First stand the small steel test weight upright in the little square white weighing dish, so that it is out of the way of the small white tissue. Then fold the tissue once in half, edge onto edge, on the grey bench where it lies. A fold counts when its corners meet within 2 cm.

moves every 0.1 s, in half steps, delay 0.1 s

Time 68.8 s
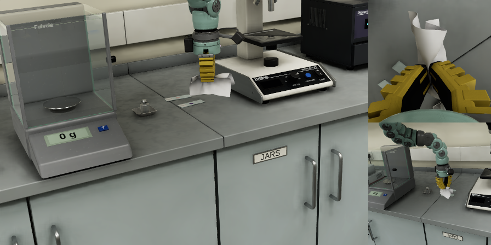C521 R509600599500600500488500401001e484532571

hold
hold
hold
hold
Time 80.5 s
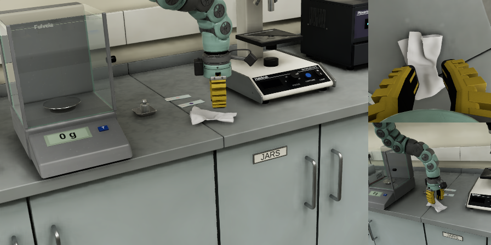C521 R514610579500600500502500400032e486537558

R527514505500486500500
R535518506500482500500
R531518507500482500500
R520518502500484500500
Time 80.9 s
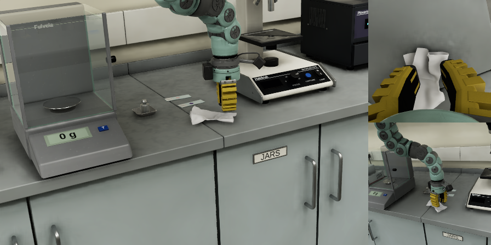C521 R520613581500600500515500401022e494541557

R512520501500492500500
R510522501
R504522502
R500520498
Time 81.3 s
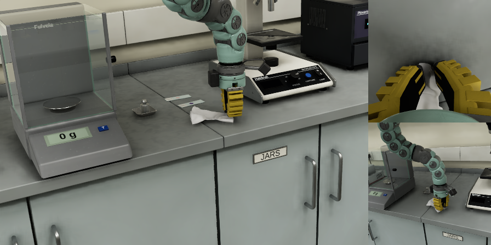C521 R522618581500600500518500402014e498544558

R500510498
hold
hold
hold
R500502502500500500506
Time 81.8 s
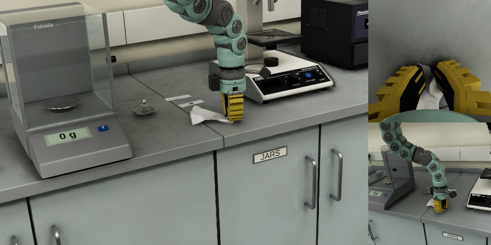C521 R522620581500600500518500402014e498544558

hold
R500500502
hold
R500500502500500500506
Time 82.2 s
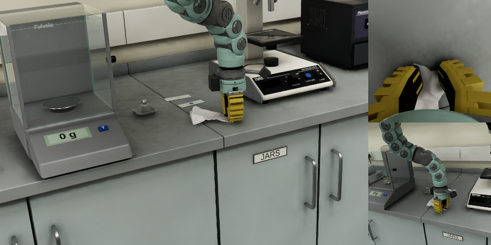C521 R522620581500600500518500402021e498544558

R498500504
R499500506500500500506
R499500508
R499500508
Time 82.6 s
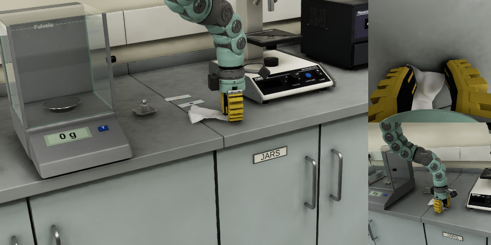C521 R522620582500600500518500402037e498544559

R499500508
R499500508
hold
hold
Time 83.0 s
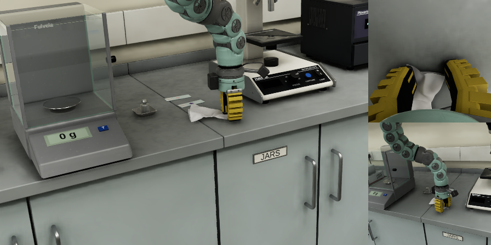C521 R522620584500600500518500402037e498544560

R500488500e490494503
R498474500
R485464496
R477462492
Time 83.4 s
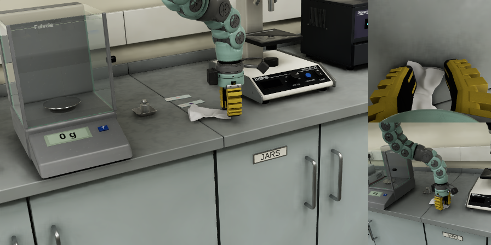C521 R521614584500600500518500402037e495542560

R473470489
R479478490
R483490494
hold
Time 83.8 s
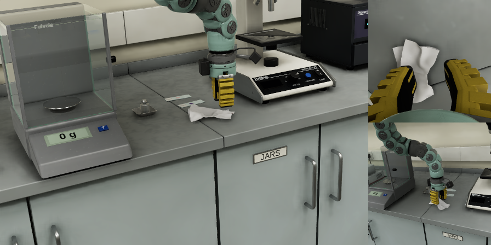C521 R516609582500600500518500402037e490539557

R500500500
hold
R500500500500500500477
R503508508502504502500
R505516513504508502500
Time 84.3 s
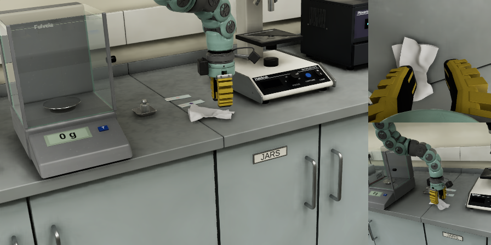C521 R516610583500600500517501401037e490539557

R508520515504510500500
R505524513504508500500e506510517
R505526512504506500500
R503524508
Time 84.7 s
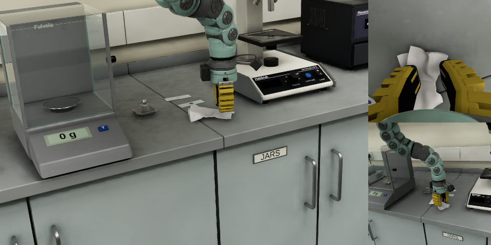C521 R518615586500600503511503401019e492542561

R498522502
R500518500
R502512498
hold
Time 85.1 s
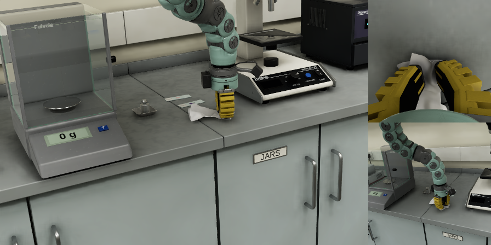C521 R518620586500600503511503401016e494543561

hold
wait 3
R500502500
hold
hold
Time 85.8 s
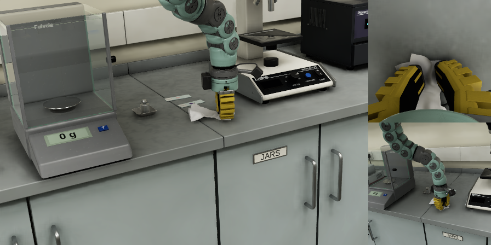C521 R518620586500600504511504401016e494543561

hold
R500500500500500500506
R500500502
hold
hold
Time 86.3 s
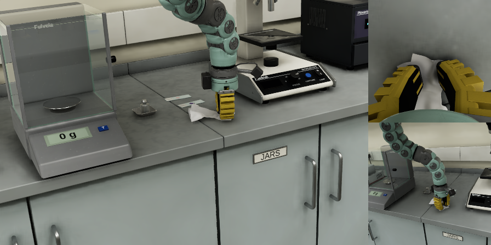C521 R518620586500600504511504401023e494543562

R498502500500500500506
R498502504
R499502506500500500507
R499502508
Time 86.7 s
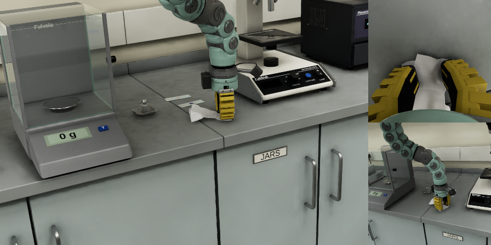C521 R518620587500600504510504401039e494543562

R499502508
R499502508
R499502508
R501502506
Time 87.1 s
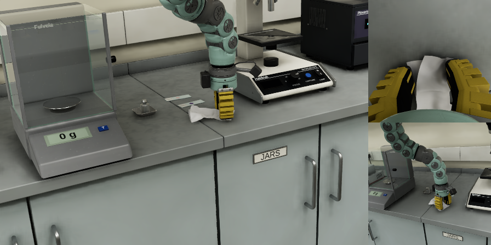C521 R517620588500600503510503401040e494543563

R500500504
R500486502
R500470498
R494462485e478482486
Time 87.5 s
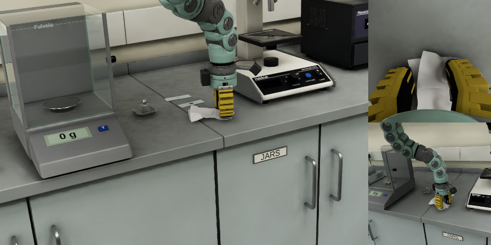C521 R517616589500600504510504401040e493542563

R491462471e471478477
R486468463
R491476471500500500500
R494488483
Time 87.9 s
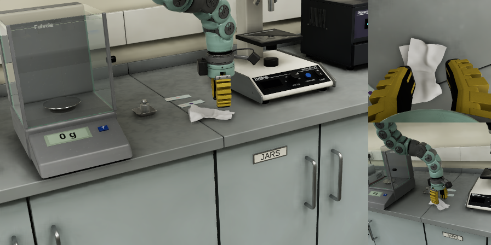C521 R515609582500600504510504401040e488538557

hold
hold
hold
R496500500500494500472
R490502503500486500500
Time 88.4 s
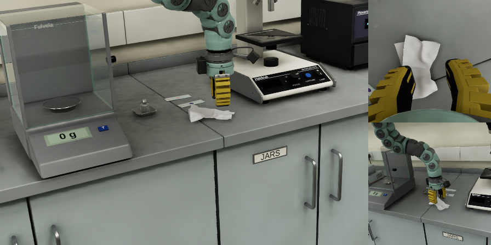C521 R515608581500600504511504401040e488537556

R487502505498478500500
R483502508498472500500
R481502510500468500500e512504485
R479504512500464500500e514506482
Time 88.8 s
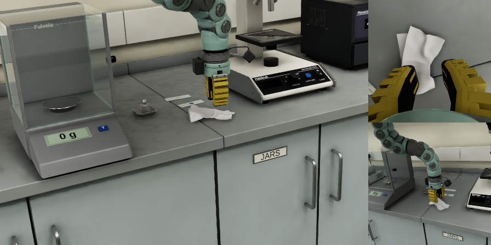C521 R512609583499600502529503404024e489538554

R481504512500464500500e517506486
R479502512500464500500e519506488
R479502510500464500500
R479504510500464500500
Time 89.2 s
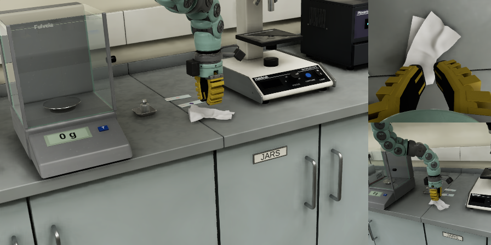C521 R508609585499600502551502414014e492539552

R483506508500468500500
R489508507500474500500
R489514507500484500500e518510502
R489520507
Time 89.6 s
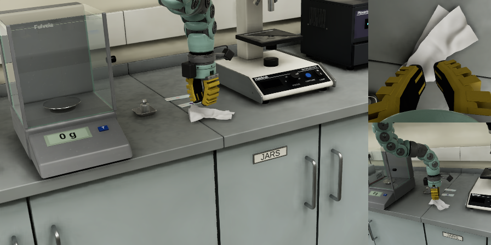C521 R504611588499600502571502430014e495541552

R491526507
R493528507
R496528504
R498522504500500500500
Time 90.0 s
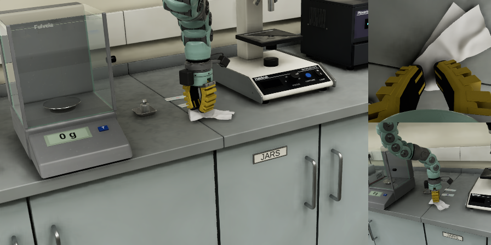C521 R502617589499600501572502431014e496543555

R498512502
hold
hold
hold
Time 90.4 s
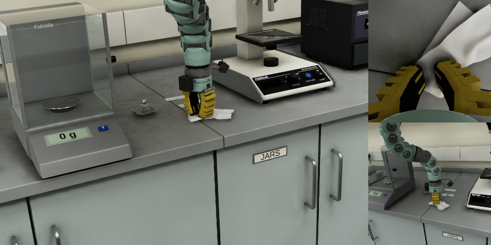C521 R502620589499600501572502430014e496544556

hold
R500500500500500500506
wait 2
R498500502
hold
R500500500
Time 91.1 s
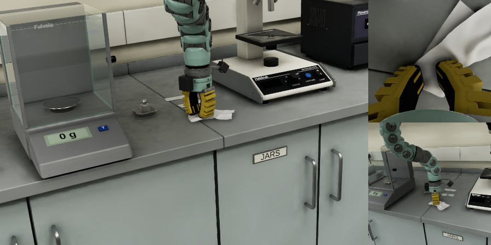C521 R501620590499600501572502431022e496544556

R500500498500500500506
R498500502
R494500505
R496500504e489498507
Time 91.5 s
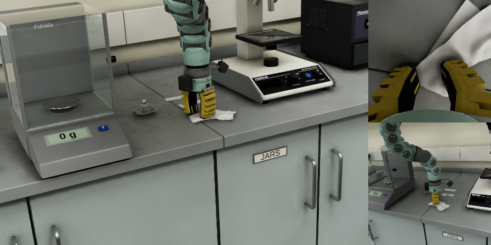C521 R501620590499600501572502431029e496544557

Re483496508
Re483496508
R498500500500500502507
R494500503
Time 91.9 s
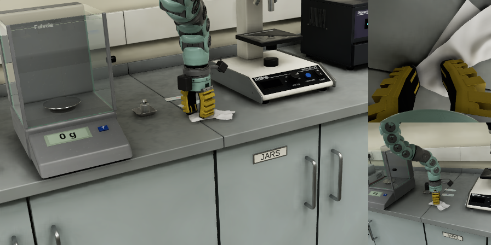C521 R501620590499600501572502430029e493543558

R494500505
R495500507
R496500504
hold
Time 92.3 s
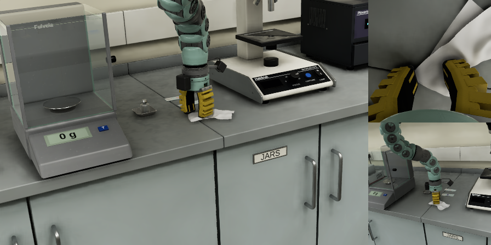C521 R500620592498600502572502430038e492543559

R498494498
R498482498
R500472498
R506466497500504498500
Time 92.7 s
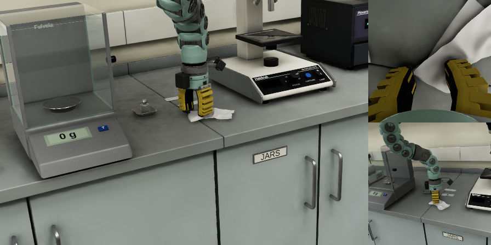C521 R499617591498600501572502430038e491542557

R513468487500510498500e487484487
R525472473500520500500e488484481
R532478460498526500500e484484482
R536478462498528498500e483484488
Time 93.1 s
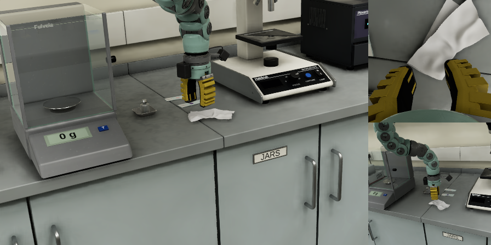C521 R503610587499600501564502423038e488538553

R530482463498524498500e489488487
R525488473498518498500e500494486
R514494482498512498500e505498487
R508496495
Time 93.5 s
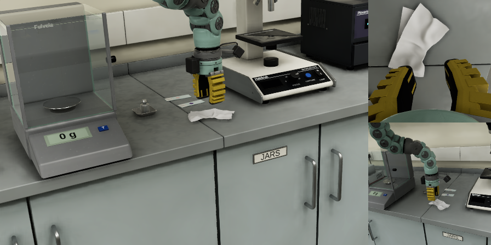C521 R509606579500600500551500414038e488536550

R502498500
hold
hold
R509502509500500500476e516508500
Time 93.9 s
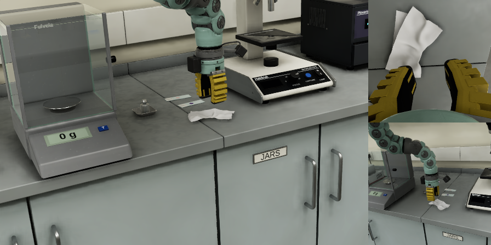C521 R510606579500600500550500413038e488536550

R518506520500498500500e535516504
R532510535500496500500e552522513
R541512544500494500500e557524528
R546512549500494500500e551520543
